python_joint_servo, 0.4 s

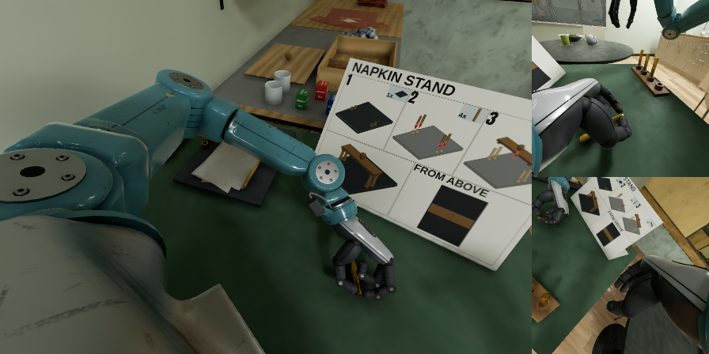R joints 52 46 -16 124 69 -97 8, 475 -228 167, 0 0 -100, 76 65 0, 30, tips 15 25 124, 21 69 126, 4 70 125. L joints 83 54 -100 109 128 -37 -17, 375 87 23, -58 -41 -71, -59 81 0, 2, tips 18 -34 106, 19 -57 107, 6 -45 64. Torso joints 225. Base. Head 52 46. Camera 153 64 480, 43 55 -72, 79 -62 0
right.servo_j([0.904, 0.798, -0.281, 2.172, 1.213, -1.687, 0.135])
right.gripper.move(0.030)
right.move_thumb(0.015, 0.025, 0.124)
right.move_index(0.021, 0.069, 0.126)
right.move_middle(0.004, 0.070, 0.125)
left.servo_j([1.447, 0.941, -1.748, 1.906, 2.240, -0.638, -0.291])
left.gripper.move(0.002)
left.move_thumb(0.018, -0.034, 0.106)
left.move_index(0.019, -0.057, 0.107)
left.move_middle(0.006, -0.045, 0.064)
torso.move(0.225)
base.move(0.000, 0.000, 0.000)
head.move(0.907, 0.799)

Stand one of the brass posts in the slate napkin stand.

right.move_thumb(0.015, 0.024, 0.124)
left.servo_j([1.531, 0.977, -1.723, 1.978, 2.228, -0.678, -0.184])
left.gripper.move(0.000)
left.move_thumb(0.018, -0.035, 0.105)
left.move_index(0.019, -0.054, 0.106)
left.move_middle(0.006, -0.045, 0.066)
head.move(0.905, 0.799)
